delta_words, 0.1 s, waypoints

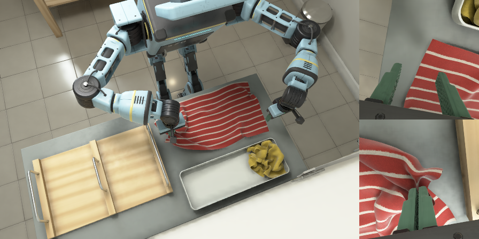R 8 1140 365, 3 100 -8, -94 0 -35, 2. L 470 1125 444, 0 100 0, -92 0 -40, 50. Base. Camera 1205, 4 94 35, 100 -4 0

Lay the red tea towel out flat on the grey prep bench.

R down 5 away 1 tipnear 5 tipright 2 open 1 L left 1 B500500500
